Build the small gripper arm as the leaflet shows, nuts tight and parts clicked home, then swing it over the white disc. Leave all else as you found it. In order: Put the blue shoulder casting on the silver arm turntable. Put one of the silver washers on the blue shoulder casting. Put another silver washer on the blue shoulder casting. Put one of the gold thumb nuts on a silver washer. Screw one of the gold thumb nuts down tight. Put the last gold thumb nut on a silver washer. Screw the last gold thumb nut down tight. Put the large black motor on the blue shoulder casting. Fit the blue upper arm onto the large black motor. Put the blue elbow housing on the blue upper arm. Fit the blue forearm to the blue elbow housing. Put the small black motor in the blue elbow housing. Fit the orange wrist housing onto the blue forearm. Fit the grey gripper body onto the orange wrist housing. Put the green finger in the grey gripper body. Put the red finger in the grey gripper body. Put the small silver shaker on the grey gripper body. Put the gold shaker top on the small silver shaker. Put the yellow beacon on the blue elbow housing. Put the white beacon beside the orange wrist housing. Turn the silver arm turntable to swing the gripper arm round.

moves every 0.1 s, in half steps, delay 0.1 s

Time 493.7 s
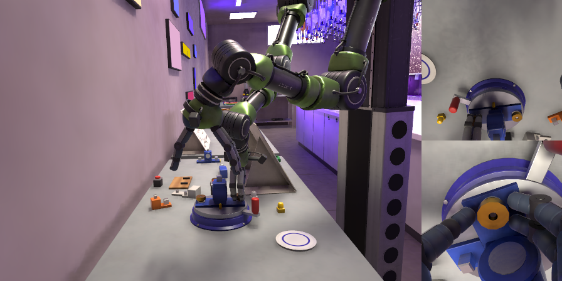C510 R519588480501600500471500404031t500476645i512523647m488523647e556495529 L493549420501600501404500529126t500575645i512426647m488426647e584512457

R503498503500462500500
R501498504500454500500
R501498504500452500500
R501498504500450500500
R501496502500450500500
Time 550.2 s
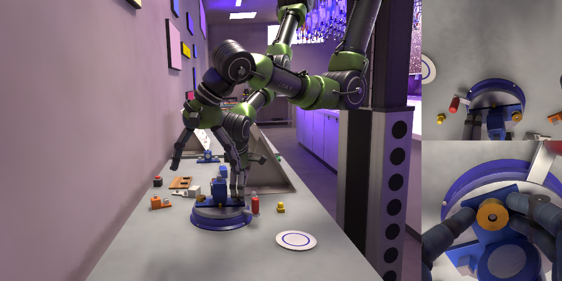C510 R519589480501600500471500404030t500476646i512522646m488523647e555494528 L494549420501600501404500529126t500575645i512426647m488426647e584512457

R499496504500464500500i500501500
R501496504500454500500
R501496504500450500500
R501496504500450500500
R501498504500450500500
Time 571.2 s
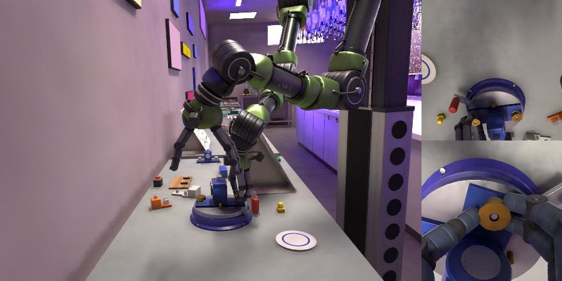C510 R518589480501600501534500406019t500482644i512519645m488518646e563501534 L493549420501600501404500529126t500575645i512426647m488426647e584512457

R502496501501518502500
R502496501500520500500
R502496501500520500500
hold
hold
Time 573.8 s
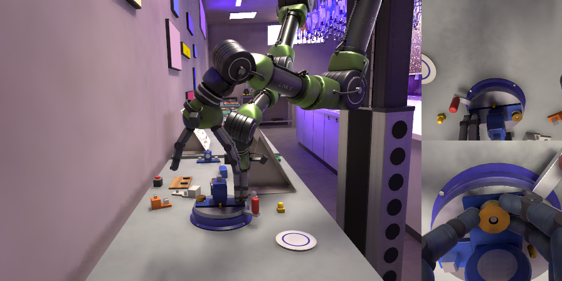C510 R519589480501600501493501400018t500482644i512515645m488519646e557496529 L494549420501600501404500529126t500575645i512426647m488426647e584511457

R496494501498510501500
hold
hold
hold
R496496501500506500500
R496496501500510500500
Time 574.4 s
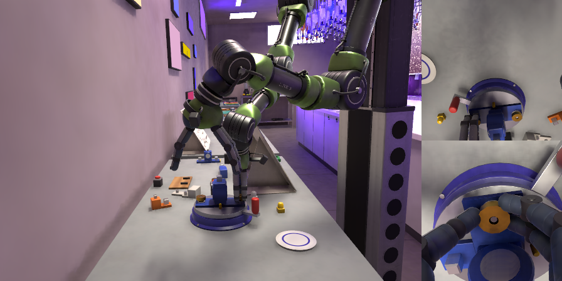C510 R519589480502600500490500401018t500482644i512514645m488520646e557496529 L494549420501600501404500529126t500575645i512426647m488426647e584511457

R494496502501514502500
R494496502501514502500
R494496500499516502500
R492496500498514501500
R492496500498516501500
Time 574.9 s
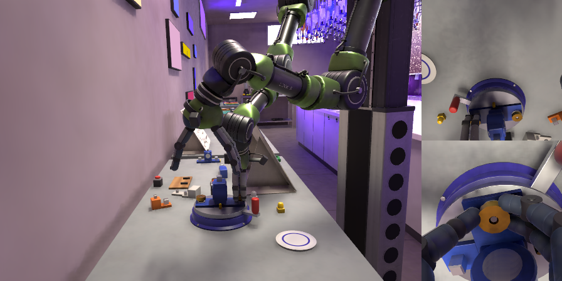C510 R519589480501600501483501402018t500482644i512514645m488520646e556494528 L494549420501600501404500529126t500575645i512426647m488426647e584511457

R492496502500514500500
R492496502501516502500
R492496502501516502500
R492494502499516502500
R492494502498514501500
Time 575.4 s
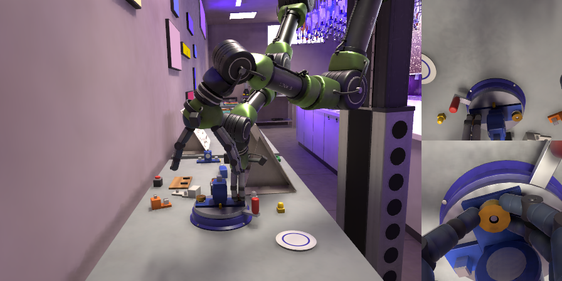C510 R519589480502600501474501403018t500482644i512515645m488519646e554493527 L494549420501600501404500529126t500575645i512426647m488426647e584511457

hold
hold
R492494500501506502500
hold
hold
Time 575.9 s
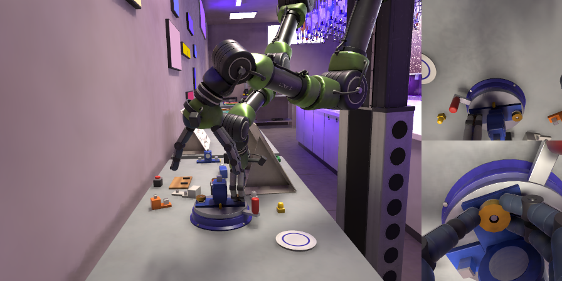C510 R519589480502600500470501405018t500482644i512515645m488519646e554492527 L494549420501600501404500529126t500575645i512426647m488426647e584511457

hold
hold
R501498504500500500500
hold
hold
hold
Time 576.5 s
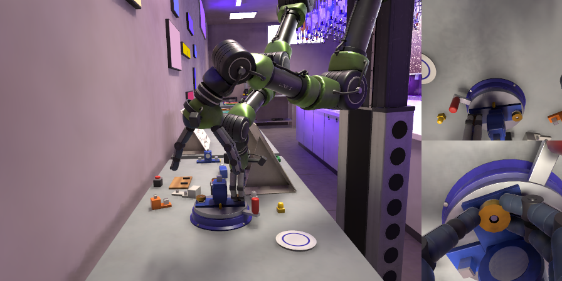C510 R519589480502600501471501404018t500482644i512515645m488519646e554492527 L493549420501600501404500529126t500575645i512426647m488426647e584511457

R501498504500500500500
hold
hold
hold
Rt500517493i500491496m500483493
Rt500505498i500497499m500495498
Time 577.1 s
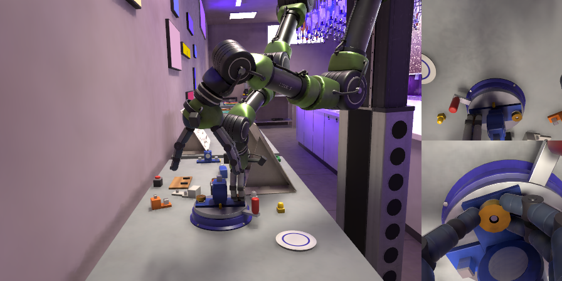C510 R519589480502600501471501404019t500482644i512516645m488519646e554492527 L494549420501600501404500529126t500575645i512426647m488426647e584512457

Rt500499500i500501500m500501500
Rt500498500i500502500m500502500
Rt500497500i500503500m500503500
Rm500502500
hold
Rt500501500i500501500
Rt500501500
R499496502499502502500
R494496502
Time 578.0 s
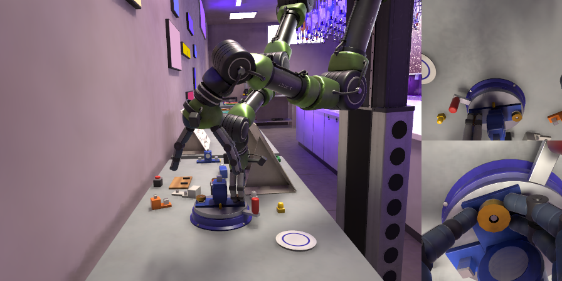C510 R519589480502600501471502404025t500479644i512519645m488522646e554492527 L493549420501600501404500529126t500575645i512426647m488426647e584512457

R494496502499486502500
R497496503498470501500
R501496504498456501500
R501496504500450500500
R501498502500448500500
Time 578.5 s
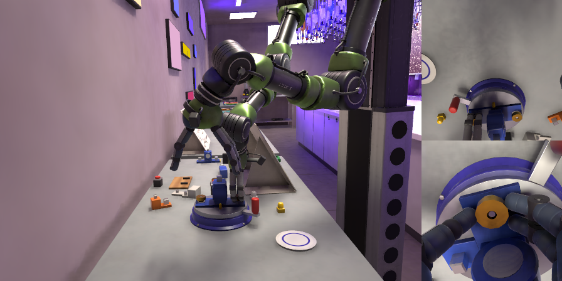C510 R518589480502600500486500401026t500478644i512521645m488522646e556495529 L493549420501600501404500529126t500575645i512426647m488426647e584512457

R501498502501448502500i500498500
R501498502501450502500t500501499
R501500504500450500500
R503498503500448500500
R503500503500452500500i500498499
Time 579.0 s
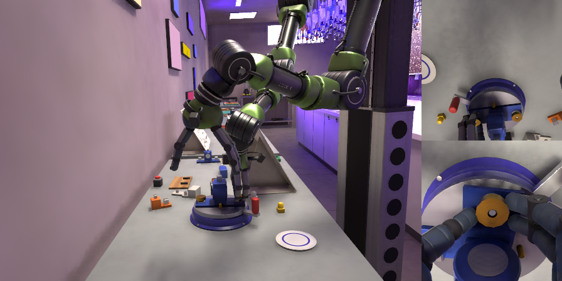C510 R517589480502600501522500403026t500479644i512520646m488522646e561499532 L493549420501600501404500529126t500575645i512426647m488426647e584512457

R501498504501466502500i500497499
R501498504
hold
Ri500496499
hold
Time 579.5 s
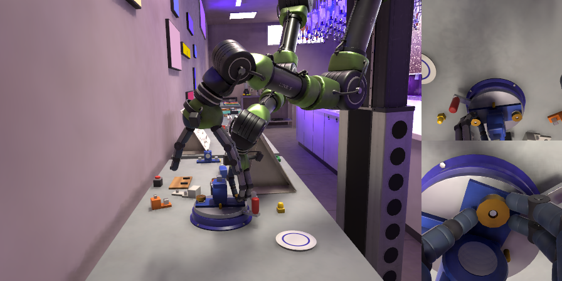C510 R517589480501600501540501408026t500479643i512521646m488522646e563501534 L494549420501600501404500529126t500575645i512426647m488426647e584512457

Rt500497502i500500501
Rt500501502i500502501m500496501
hold
R501498504500504500500t500503500m500496500
R501498502500512500500t500504500m500494500
R501498502500520500500t500504500m500494500
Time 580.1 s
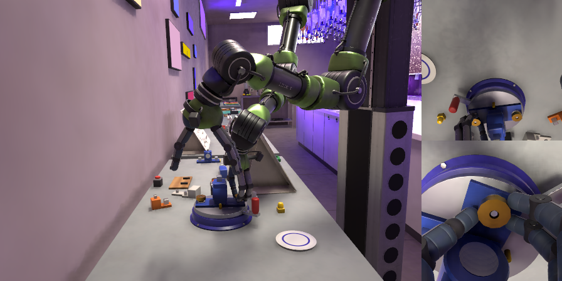C510 R517589480501600501538501408024t500480645i512523647m488518647e563501534 L494549420501600501404500529126t500575645i512426647m488426647e584512457

R501498502500524500500t500501500m500498500
R501500502498524501500t500508497i500493498m500493497
R501500504498524501500t500517492i500486495m500486493
R501500504500524500500t500524488i500481493m500481491
R501498504500524500500
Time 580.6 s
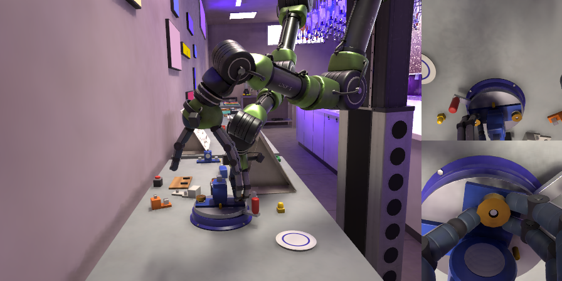C510 R517589480501600501524501403018t500483644i512520646m488515646e561499532 L493549420501600501404500529126t500575645i512426647m488426647e584512457

R501498504499524498500t500524488i500480493m500481492
R503498503500524500500m500484493
R503496503500526500500
R503496503500526500500i500479492m500486494
R503496503500526500500
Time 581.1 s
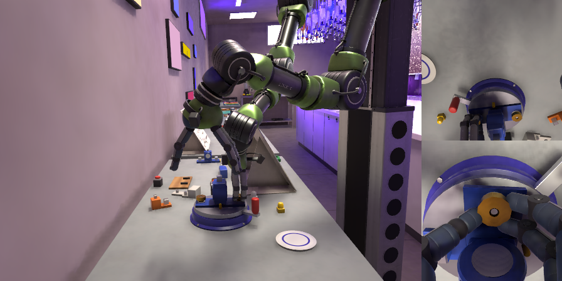C510 R517589480501600501506501400016t500484644i512521646m488511645e558496530 L493549420501600501404500529126t500575645i512426647m488426647e584512457

R503496503500526500500
R503496503500524500500
R503496503500518500500
R503496503500514500500
R503496503500512500500m500488495
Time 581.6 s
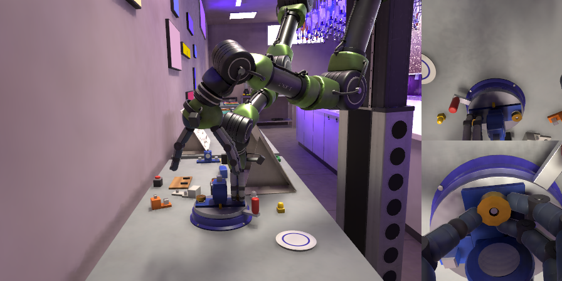C510 R517589480501600501493501400015t500484644i512521646m488511644e556495529 L493549420501600501404500529126t500575645i512426647m488426647e584512457

R503496503500512500500
R503496503500512500500
R503496503500512500500
R502496501500510500500
R502496501500510500500
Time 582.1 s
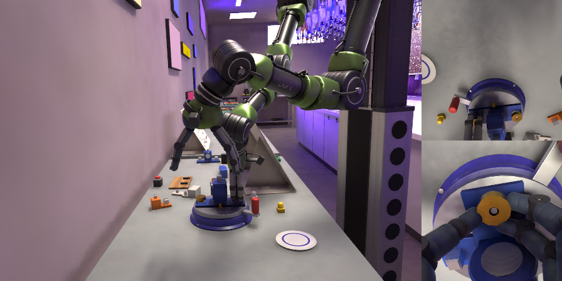C510 R517589480502600500487501401015t500484644i512521646m488510644e555494528 L493549420501600501404500529126t500575645i512426647m488426647e584512457

R502496501500510500500i500477491m500490496
R503496503500512500500
R503496503501512502500
R502496501501512502500
R502496501500512500500
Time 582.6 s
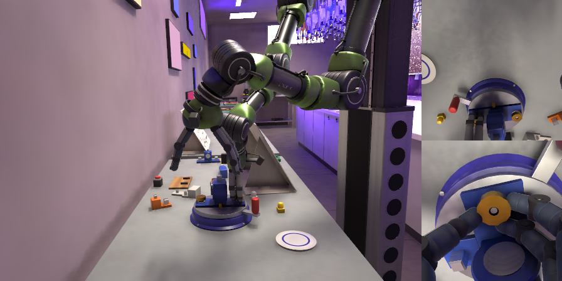C510 R517589480501600501481501402015t500484644i512521646m488510644e555493527 L493549420501600501404500529126t500575645i512426647m488426647e584512457

R502496501500512500500
R502496501498512501500
R502496501498510501500
R501496502500510500500
R501496502500510500500
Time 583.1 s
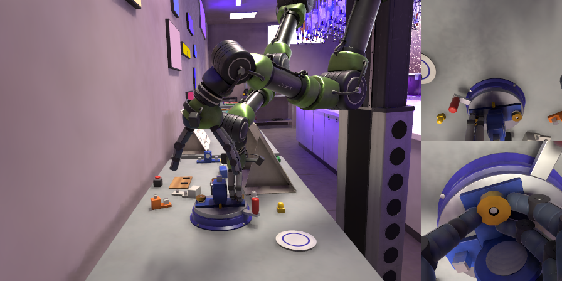C510 R517589481502600500475500403015t500484644i512521646m488510644e554493527 L493549420501600501404500529126t500575645i512426647m488426647e584512457

hold
hold
Ri500477490m500492497
hold
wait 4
Rt500517492i500482493m500495498
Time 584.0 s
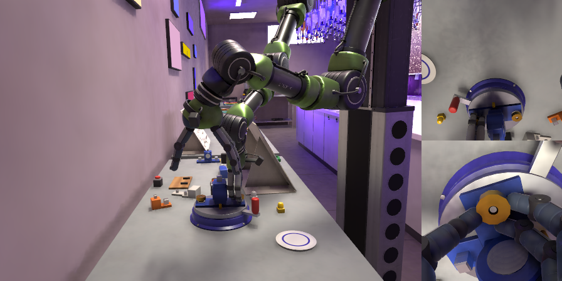C510 R516589481502600500473501404015t500484644i512522646m488509644e553492527 L493549420501600501404500529126t500575645i512426647m488426647e584512457

Rt500505498i500495498m500499499
Rt500499500i500501500m500501500
Rt500498500i500502500m500503500
Rt500497500i500503500m500504500
R505496503t500496500i500504500m500506500
Rt500494501m500511502
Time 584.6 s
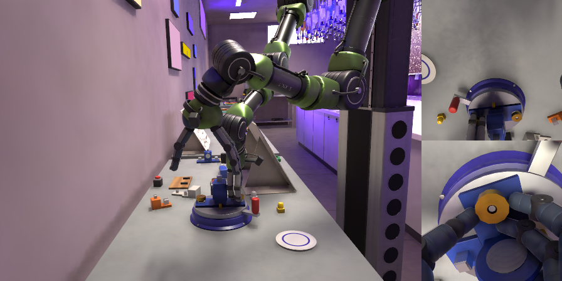C510 R516589480502600500472500404020t500480644i512524646m488511644e553492527 L493549420501600501404500529126t500575645i512426647m488426647e584512457

Rt500494501i500500501m500511502
Rt500496501
R507492502500492500500m500505501
R511486501498484501500i500499500
R514478504499474502500
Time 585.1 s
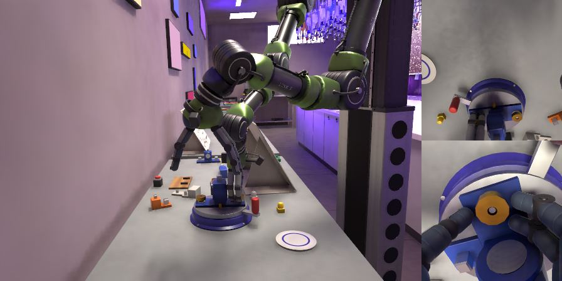C510 R517589480502600500473501404034t500474645i512526647m488523646e554493527 L494549420501600501404500529126t500575645i512426647m488426647e584512457

R512472507499466502500
R510468512501460502500
R507470515500460500500
R504478526502464499500
R499488538500466500500
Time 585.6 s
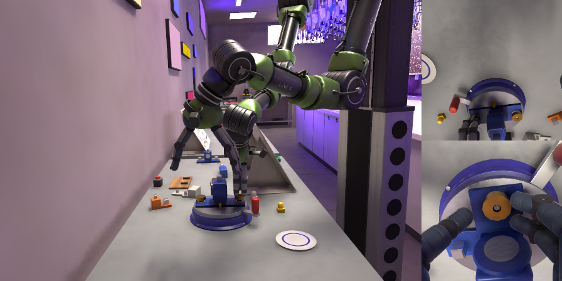C510 R519583482501600500498500400034t500474645i512525647m488524647e562502536 L494549420501600501404500529126t500575645i512426647m488426647e584512457

R495490554500464500500
R491490567500462500500
R482490580500464500500
R474494587501472502500
R461498587
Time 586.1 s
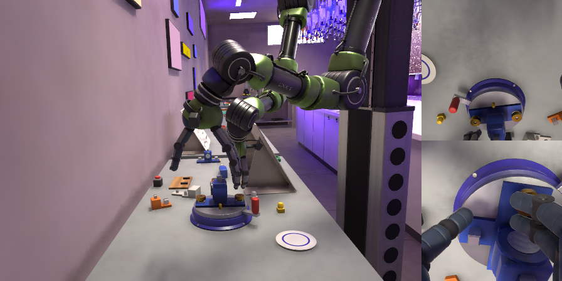C510 R517581493502600500524500403034t500474645i512525647m488524647e568510550 L493549420501600501404500529126t500575645i512426647m488426647e584512457

R450500582501496502500
R431502569500510500500
R417502550500520500500
R414502526500530500500
R418502506501534502500
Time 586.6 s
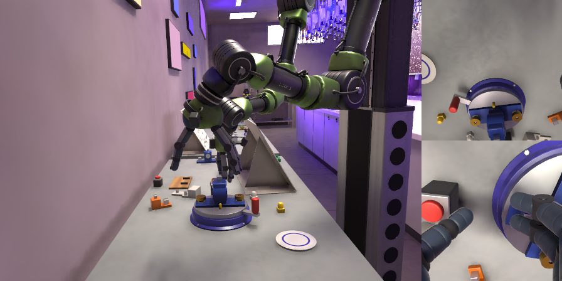C510 R506582507501600500523500403034t500474645i512525647m488524647e566511555 L494549420501600501404500529126t500575645i512426647m488426647e584511457

R433502491501530502500
R449500484501524502500
R471498488500516500500
hold
hold
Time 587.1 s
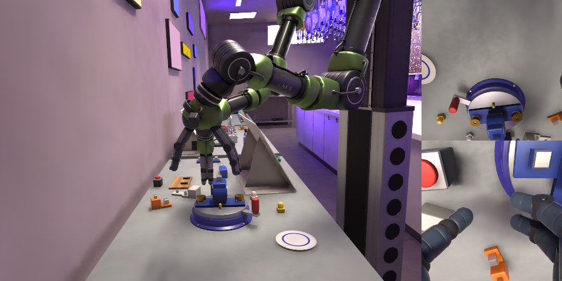C510 R492582506501600500504500400034t500474645i512525647m488524647e553504546 L493549420501600501404500529126t500575645i512426647m488426647e584512457

hold
hold
hold
B496496500
B488486500
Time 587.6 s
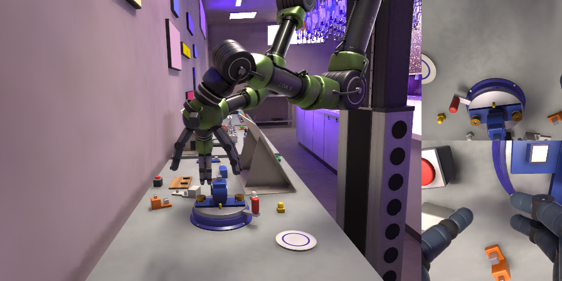C510 R492582506501600500503500400034t500474645i512525647m488524647e553504547 L494549420501600501404500529126t500575645i512426647m488426647e585512457

B477475500
B471468500
B472469500
B479477500
B490489500
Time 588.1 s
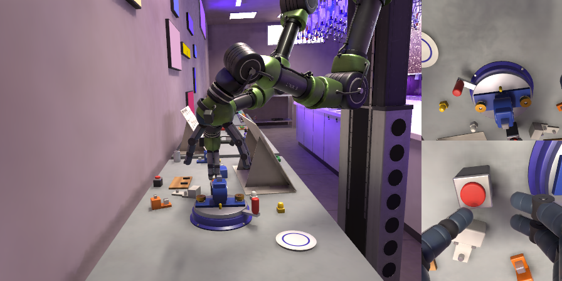C510 R500582521501600500503500400034t500474645i512525647m488524647e561504562 L502548436500600500404500529126t500575645i512426647m488426647e593512472

hold
hold
hold
hold
hold
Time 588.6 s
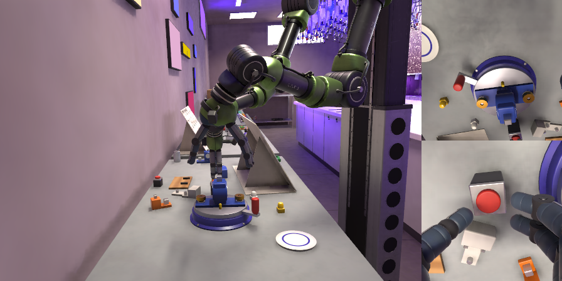C510 R500583521502600501503501400034t500474645i512525647m488524647e562503564 L502550436501600501404501529126t500575645i512426647m488426647e594511474

hold
hold
hold
hold
hold
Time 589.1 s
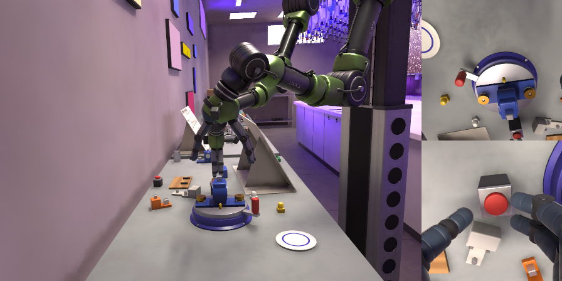C510 R502582524501600500503500400034t500474645i512525647m488524647e562503564 L504549439500600500404500529126t500575645i512426647m488426647e594511475

hold
hold
R504502505t500496500i500504500m500505500
R501510504t500488500i500512500m500513500
R498520501500498500500m500512500
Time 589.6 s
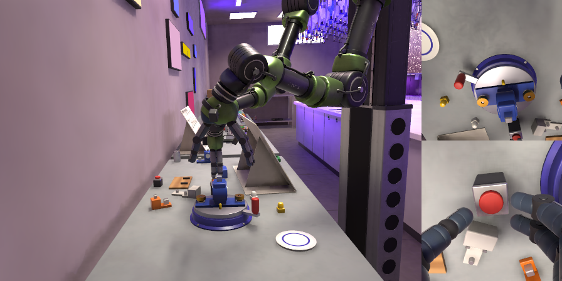C510 R501582523501600500503500400036t500473645i512526647m488525647e562504564 L503549438501600501404500529126t500575645i512426647m488426647e594512475

R498528501
R498530501
R499530502498498501500
R499530502
R499532504
